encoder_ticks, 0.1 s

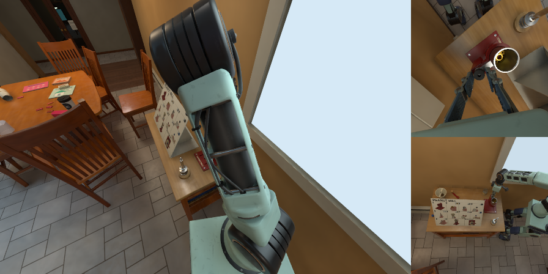R joints -39 31 -52 111 31 53 152, 474 -15 166, 0 0 -100, 1 100 0, 35. Torso joints 344. Base. Head -8 48. Camera -2 125 699, 67 -9 -74, -13 -99 0
1599,2405,1456,3314,2403,2648,3780,35,344,0,0,2048,1961,2592

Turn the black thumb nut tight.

1636,2383,1508,3314,2363,2634,3597,35,344,0,0,2048,1961,2592
